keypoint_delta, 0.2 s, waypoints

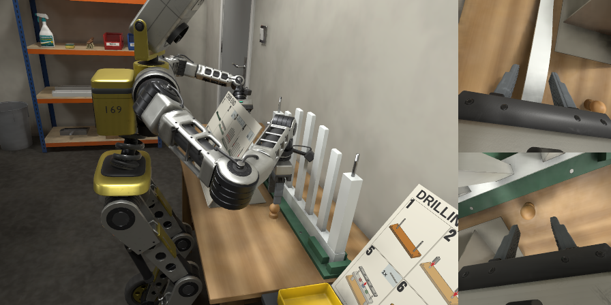R 159 501 822, 0 100 0, 13 0 -99, 54. L 85 506 1406, 13 82 -56, -97 0 -22, 53. Base. Camera 588, 2 41 91, 100 -5 0

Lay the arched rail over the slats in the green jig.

R506504512494500500505500502 L499502500502500500501499501 B500500500
